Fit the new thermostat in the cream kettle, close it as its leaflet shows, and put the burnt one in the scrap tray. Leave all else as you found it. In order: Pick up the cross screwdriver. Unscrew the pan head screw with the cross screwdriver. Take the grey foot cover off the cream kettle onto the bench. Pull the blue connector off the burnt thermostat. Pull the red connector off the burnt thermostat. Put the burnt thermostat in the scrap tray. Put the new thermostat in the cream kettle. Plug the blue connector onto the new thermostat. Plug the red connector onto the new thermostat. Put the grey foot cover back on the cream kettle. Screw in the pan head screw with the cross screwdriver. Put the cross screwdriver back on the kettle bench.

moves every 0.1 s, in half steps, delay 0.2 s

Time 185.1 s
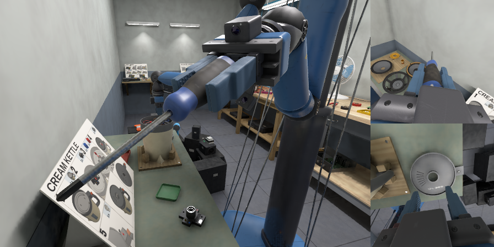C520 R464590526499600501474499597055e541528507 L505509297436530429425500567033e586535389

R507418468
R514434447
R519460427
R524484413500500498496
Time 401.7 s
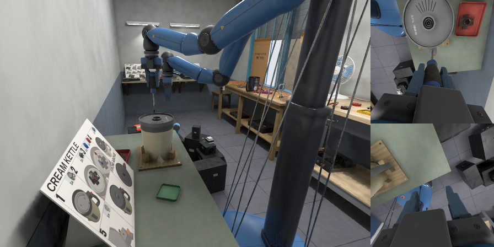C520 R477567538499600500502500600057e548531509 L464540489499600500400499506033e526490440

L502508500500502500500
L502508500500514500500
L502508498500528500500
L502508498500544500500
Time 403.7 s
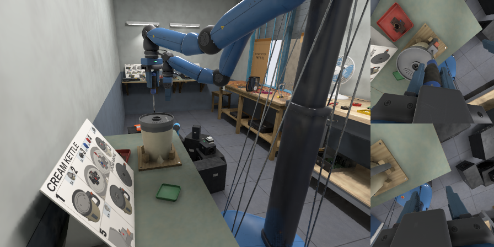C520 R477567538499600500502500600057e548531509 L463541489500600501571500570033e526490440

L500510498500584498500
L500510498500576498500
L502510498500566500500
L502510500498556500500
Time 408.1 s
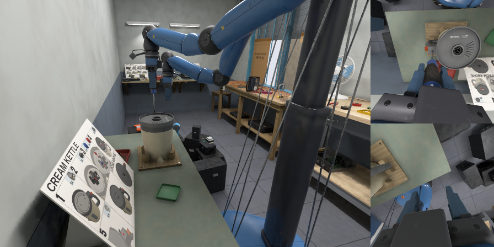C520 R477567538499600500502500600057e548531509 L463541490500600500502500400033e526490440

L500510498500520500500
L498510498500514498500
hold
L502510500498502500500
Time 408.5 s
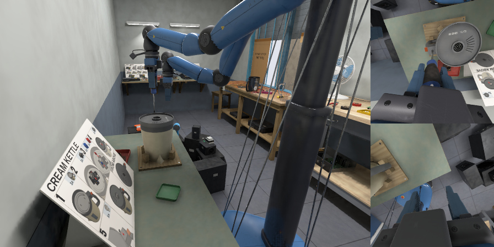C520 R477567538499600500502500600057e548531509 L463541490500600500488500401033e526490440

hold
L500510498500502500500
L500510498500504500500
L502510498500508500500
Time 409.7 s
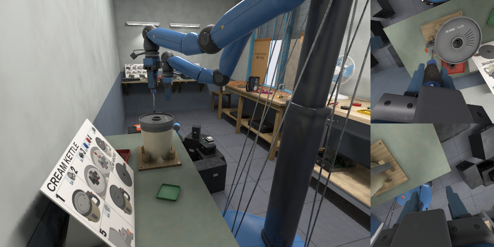C520 R477567538499600500502500600057e548531509 L464541490500600499473499404033e526489440

L500510498500512500500
L500510498500512500500
L500510500498510500500
hold
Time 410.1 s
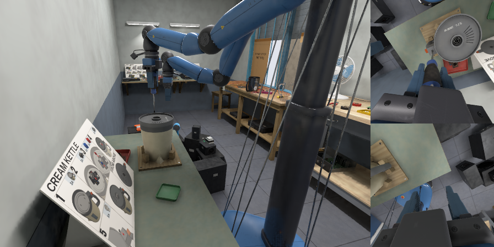C520 R477567538499600500502500600057e548531509 L464541490500600500465500406033e525490440

hold
L500506500
L500502498
L500498500
L500494500500500500500
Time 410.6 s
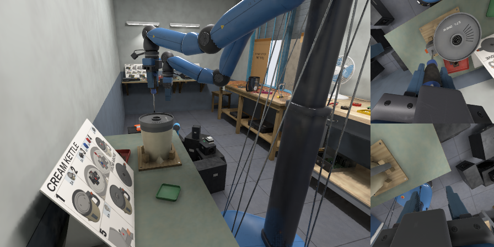C520 R477567538499600500502500600057e548531509 L464541490500600499462499407033e525489440

L500494500500490500500
L504494500500476502500
L502494498500460502500
L500500498500446500500
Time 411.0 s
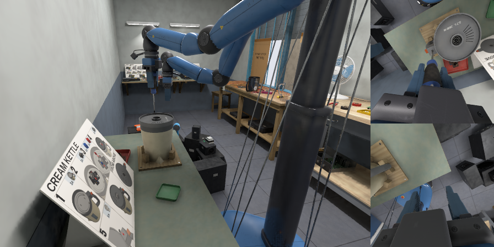C520 R476568538499600500502500600057e548531509 L463541490501600499465499406033e525489440

L500500498500432500500
L500500500500420500500
L500500500500416500500
L500498500500414500500
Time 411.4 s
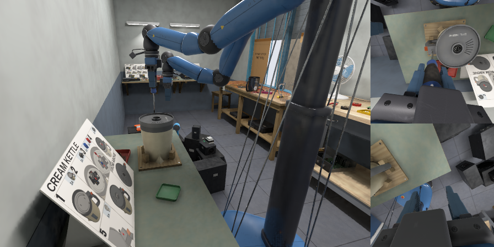C520 R477567538499600500502500600057e548531509 L463540490500600499505499400033e526490440

L502500498500414500500
L502500500500416500500
L502500500500426500500
L500498500500440500500
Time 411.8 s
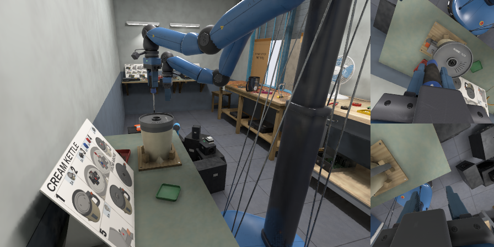C520 R477568538499600500502500600057e548531509 L463540490501600500564499423033e526490440

L500500500500454500500
L500500500500468500500
L500500500500484500500
L502502500
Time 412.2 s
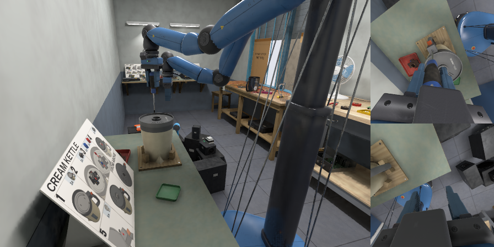C520 R477568538499600500502500600057e548531509 L463540490501600500592499461033e526490440

L502504500
L502504500500500500500
L500506500
L500508500
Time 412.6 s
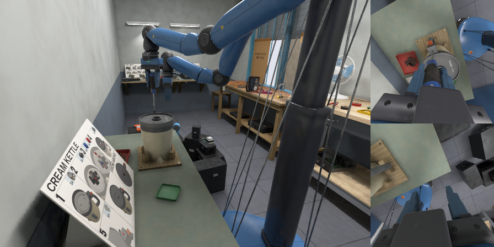C520 R477568538499600500502500600057e548531509 L463541490501600500595500468033e526490440

hold
hold
hold
L500510498
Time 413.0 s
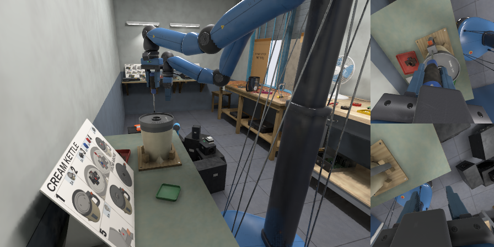C520 R477567538499600500502500600057e548531509 L463541490500600500595500468033e525489440

hold
L502510498500504500500
L502512498500508500500
L502512502498512500500
L500512500498514498500
L500512498500516498500
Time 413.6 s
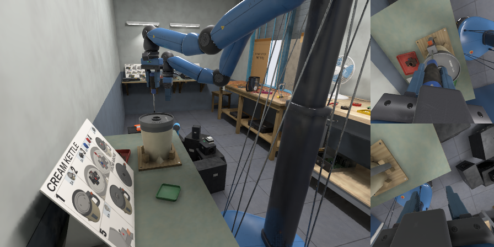C520 R477567538499600500502500600057e548531509 L463541490500600501594500466033e526490440

L500512496500516498500
L502512496500516500500
L502512500498514500500
L500512500498510498500
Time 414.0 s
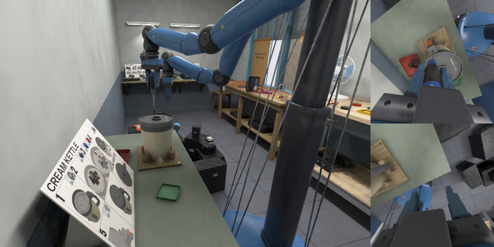C520 R477567538499600500502500600057e548531509 L463541490500600500590500456033e525489440

hold
L502512496500506500500
L502512496500508500500
L500512500498508498500
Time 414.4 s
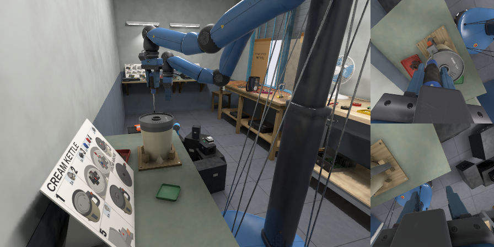C520 R477567538499600500502500600057e548531509 L463541490500600500587500451033e525489440

L500512500498506498500
L502512496500506500500
L502512496500508500500
L502512498
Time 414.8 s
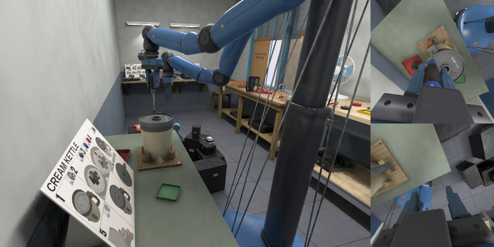C520 R477567538499600500502500600057e548531509 L463541490500600500585500448033e525489441

L500512500498506498500
L500512500498508498500
L502512496500510500500
L502512496500512500500
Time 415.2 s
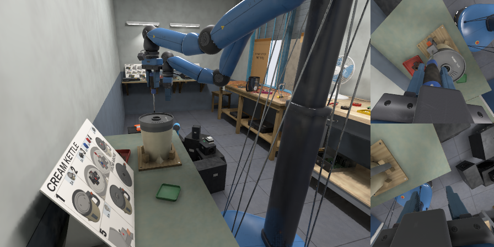C520 R477567538499600500502500600057e548531509 L463541490500600500584500445033e525489440

L500512500498514498500
L500512500498516498500
L498500500500500500500
hold
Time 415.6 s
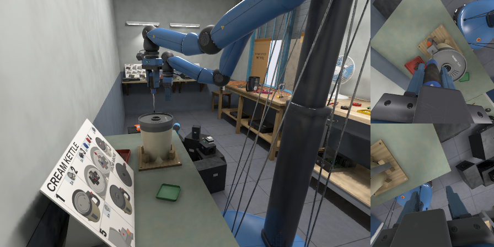C520 R477567538499600500502500600057e548531509 L463541490500600500580500440033e525489440

hold
hold
hold
R504510494498504498500 L500498502
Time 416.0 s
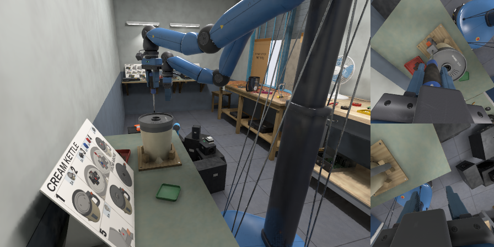C520 R477568538499600500502500600057e548531509 L463541490501600500580499440033e525489441

R507520488494506494500 L500494502
R511530481490510492500 L500490502
R515540475486514491500 L500484500
R520548465481518489500 L502480500
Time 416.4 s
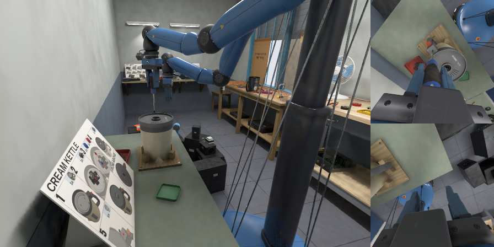C520 R477570537501600498505502600057e549531509 L463541490501600499580499440033e525489440

R524552459479520487500 L506478500500498500500
R522546459479522485500 L520478503500494500500
R516540463479522485500 L536484506500492500500
R514534465479522485500 L552492510500488500500
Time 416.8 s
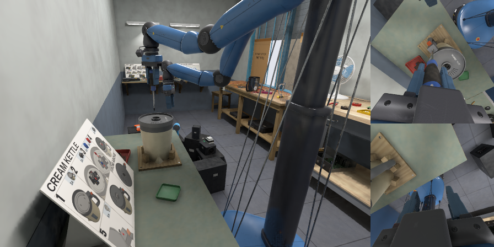C520 R481580530509598485518514597057e550531509 L463537490500600500580500440033e526489441

R516532465479522485500 L565498513500484500500
R517530467477522485500 L571504515498484500500
R517528467477522485500 L569510511498484500500
R515526467479522485500 L560526501500486500500
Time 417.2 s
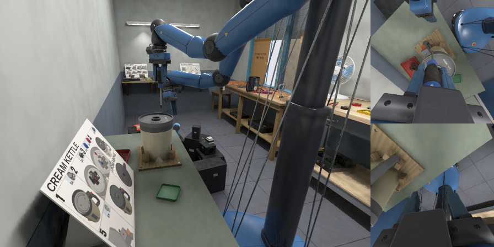C520 R485588522517593467537525590057e549531510 L473535492500600501585501448033e532497441

R513526467479520485500 L550542494500488498500
R513524467479522487500 L541554488500490498500
R515520469479522487500 L537556486500492500500
R519508473479522485500 L537556486500492500500
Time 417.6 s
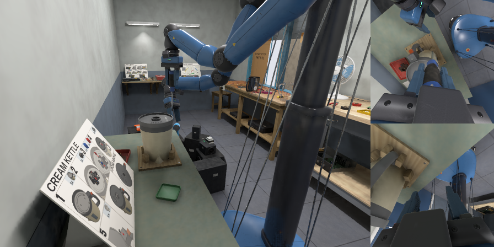C520 R488594515520584449554533577057e548530511 L487540493499600500590500457033e541506439

R521496479479522485500 L535556486500492500500
R521492481477522485500 L535560488500492500500
R521490481477522485500 L532562489500494500500
R519488483479522485500 L527562487500494500500
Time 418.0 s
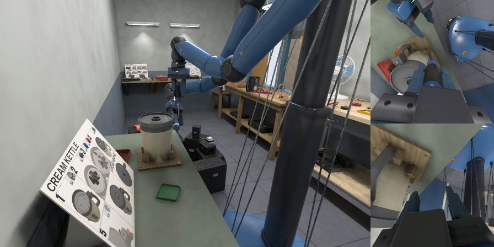C520 R492597509519572434570537561057e549530513 L495553490500600500593500463033e548515434

R519488483479520485500 L525562487500494500500
R519488481477520485500 L525562487500496500500
R521490479477522485500 L523562487500496500500
R521488481479522485500 L524554489500496502500
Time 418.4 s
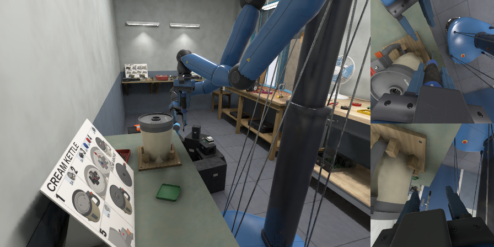C520 R496594505514558420583537542057e552531513 L501567488500600500595500468033e555521429

R521488483479522485500 L520542491500496502500
R519488485479522485500 L514530493
R517488483479522485500 L510522496500498500500
R517488483477520485500 L506510498
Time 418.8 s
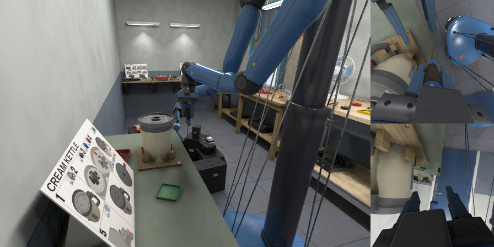C520 R501592501506543410592532521057e557532512 L506579485499600500596501471033e559524425

R515488483477520485500 L502502498
R515488483479522485500
R517488485479522485500
R519488485477522485500
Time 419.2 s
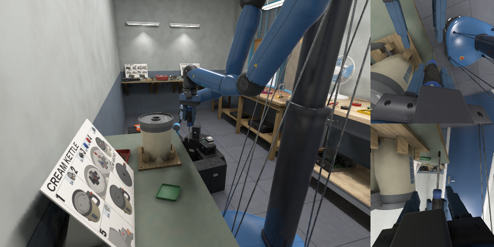C520 R504590498495527404597522501057e562534510 L507582485499600500596501471033e560525424

R517488483477522485500
R513490485481518487500
R510492490485514489500
R508494492490512492500
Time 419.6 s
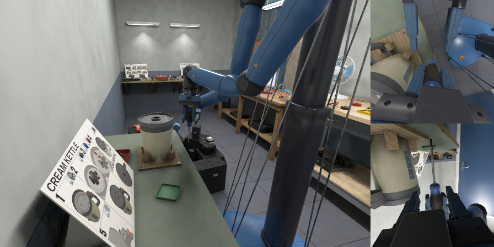C520 R508587494481513403598509482057e568535505 L507582485499600500596501471033e560525424

R506496496492508494500
hold
hold
hold
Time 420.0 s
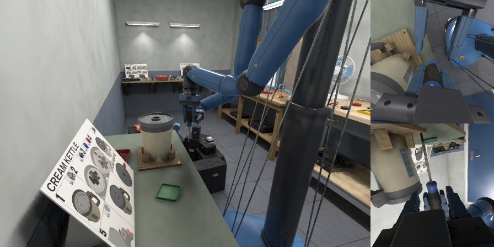C520 R510586492473506404596501473057e572535502 L507582485499600500596501471033e560525424

R500500498
R500500494
R498500492500502500497
R496500490
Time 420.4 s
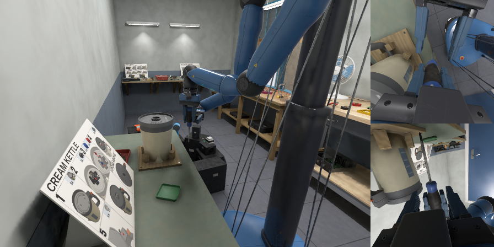C520 R510586492472505404596500472057e572535502 L507582485499600500596501471033e560525424

R498500490
R498502490
R498502490
R497502488
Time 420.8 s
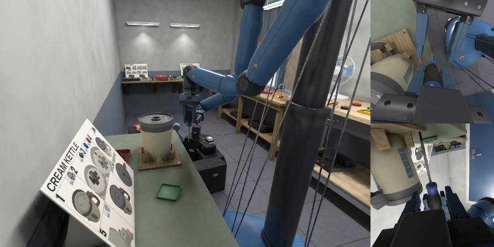C520 R509586490472505404596500472054e573535501 L507582485499600500596501471033e560525424

R497500488
R498500490500500500495
R498500490
R498500490
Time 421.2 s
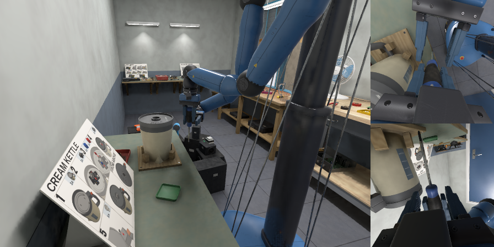C520 R509586488472505404596500472049e573535500 L507582485499600500596501471033e560525424

R498500490
R498500490
R498500490
R498500490
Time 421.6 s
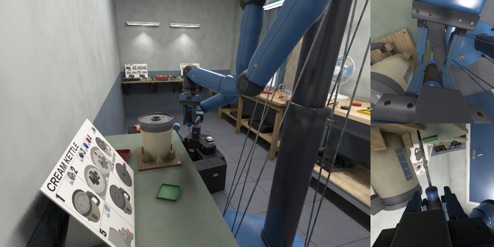C520 R508587485472505404596500472049e574535500 L507582485499600500596501471033e560525424

R498500490500500500497
R498500490
R498500492
hold
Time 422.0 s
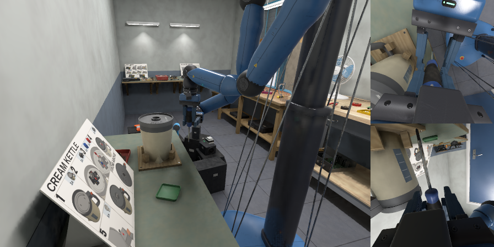C520 R507587483472505404596500472049e575535499 L507582485499600500596501471033e560525424

hold
R500500500
hold
R500500500
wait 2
R500500500500500500460
R500500500500500500460
R500500500500500500460
hold
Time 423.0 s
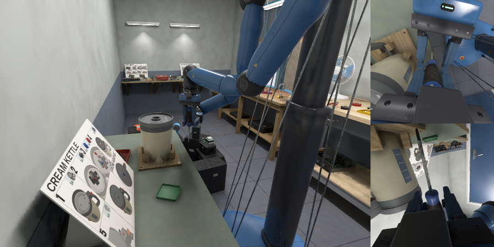C520 R507587483472505404596500472046e575535499 L507582485499600500596501471033e560525424

R500498500500500500465
hold
hold
hold
L500500500500500500523
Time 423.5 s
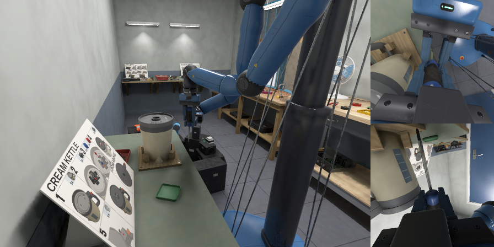C520 R507587483472505404596500472027e575535499 L507582485499600500596501471033e560525424

hold
hold
hold
hold
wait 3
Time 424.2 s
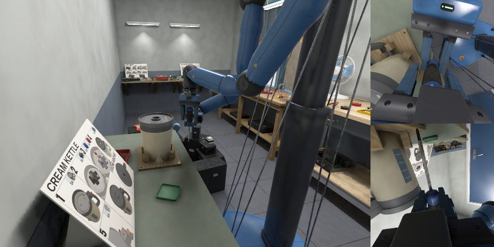C520 R507587483472505404596500472027e575535499 L507582485499600500596501471056e560525424

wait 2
L500498500
L500488500
L500474500
L500460498
L500448498
L500438500
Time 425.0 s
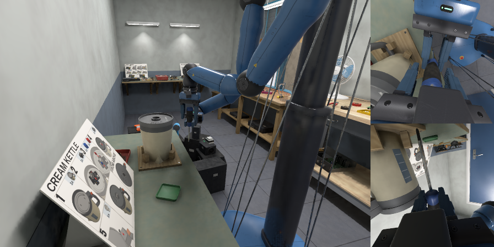C520 R507587483472505404596500472027e575535499 L507579485499600500596501471056e560525424

L502436502
L500442498
L493456488500498500504
L481476473502490502500
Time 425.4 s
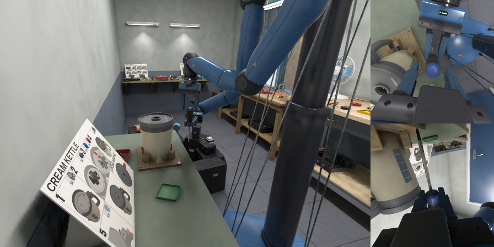C520 R507587483472505404596500472027e575535499 L507566485499600500596501471056e559524425

L468494455506482504510
L457502440506476506500
L451502432508474508507
L449500430508474508500
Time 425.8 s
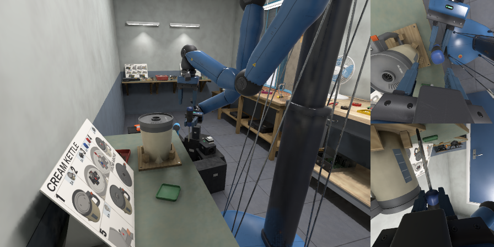C520 R507587483472505404596500472027e575535499 L503560479497600502598503479064e558525422

L449500430506472508505
R502500500 L453500430506472508500
L463502430506472506504
L475502427504472504500
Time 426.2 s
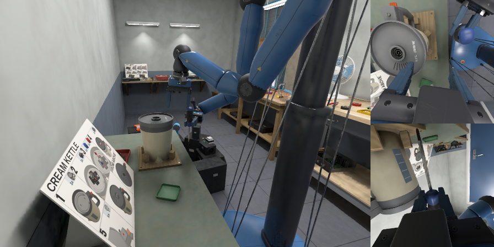C520 R507587482472505404596500472027e575535499 L492560464491599507600509499076e558528414

L483506425502472504503
L486508425502472504500
L488506424502470502504
L490502424502470502500
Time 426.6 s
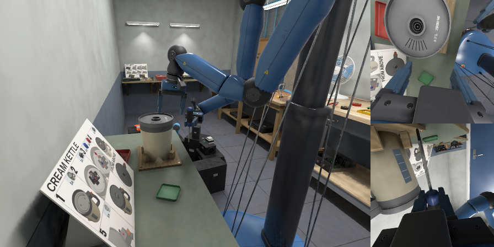C520 R507587483472505404596500472027e575535499 L486561447486599508597512521083e561530406

L491502426502472504503
L486504425502472504500
L485504427502472502503
L489504436502474502500
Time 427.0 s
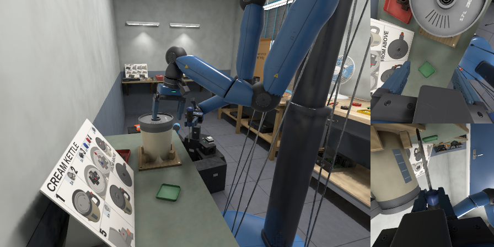C520 R507587482472505404596500472027e575535499 L483562430482598507590513542090e565532400

L492504448500480502500
L494502462500486502500
L495500474500490502500
L497500488500494500500
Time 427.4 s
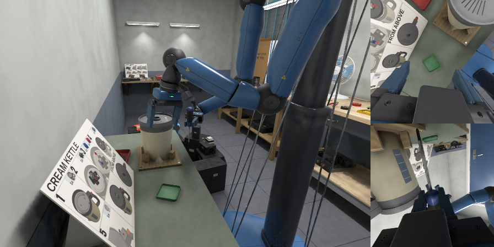C520 R507587482472505404596500472027e575535499 L481563416480598505580514559093e566533396

hold
hold
hold
hold
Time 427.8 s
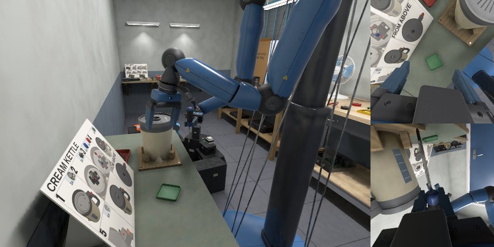C520 R507587483472505404596500472027e575535499 L480563413479598504577514563093e567533395

R498500502502496502500
R496502506506494506500
R494502510510490508500
R493504514512488509500
R489506517515484511500
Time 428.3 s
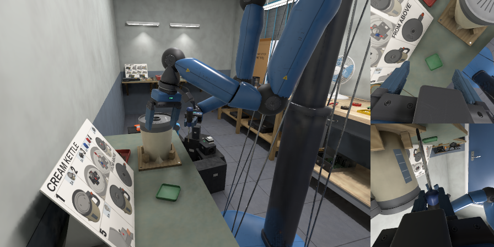C520 R507587483474506404596502474027e573535500 L480563413479598504577514563093e567533396

R487508519519480513500
R487508521521480513500
R487508523521480513500
R487508525521480515500
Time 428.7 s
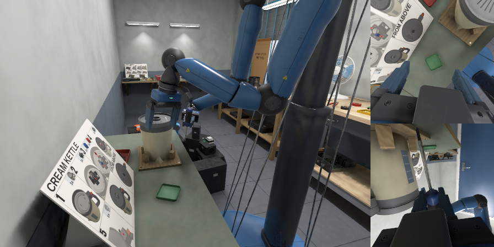C520 R504589487485516403598513487027e568535504 L480563413479598504577514563093e567533396

R487508523519480515500
R487510523519480513500
R487508523521480513500
R487508523521480513500
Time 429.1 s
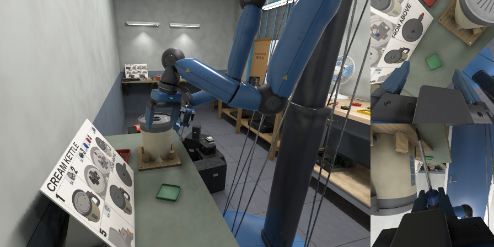C520 R501591492497530405597525504027e561534508 L480563413479598504577514563093e567533396

R487508525521480515500
R487508525521480515500
R487508523521480513500
R485508525519480513500
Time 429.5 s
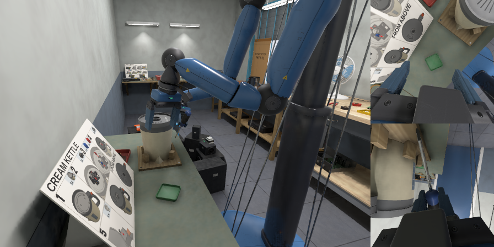C520 R498593497507545411591533524027e556532511 L480563413479598504577514563093e567533396

R485508527519480515500
R485510527521480515500
R483508525521480513500
R483508525521480513500
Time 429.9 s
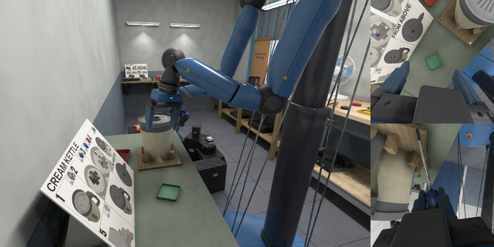C520 R495595502515558420583537542027e552531512 L480563413479598504577514563093e567533396

R483508525521480515500
R483508525519480515500
R481508527519480513500
R473512525521478513500
